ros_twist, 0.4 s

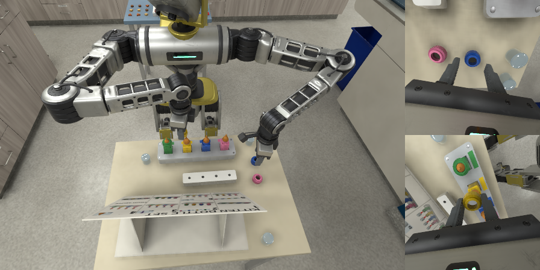R 273 -20 991, 0 -1 -100, -98 20 0, 35. L 328 268 887, 0 0 -100, -98 21 0, 52. Base. Camera 747 8 1614, -59 6 -81, 7 100 2

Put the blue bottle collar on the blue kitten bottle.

right_twist: {linear: {x: -0.006, y: 0.028, z: -0.020}, angular: {x: 0.00, y: 0.00, z: 0.09}}
right_gripper: {position: 0.026}
left_twist: {linear: {x: 0.000, y: 0.000, z: 0.000}, angular: {x: 0.00, y: 0.00, z: 0.00}}
left_gripper: {position: 0.052}
cmd_vel: {linear: {x: 0.000, y: 0.000}, angular: {z: 0.000}}
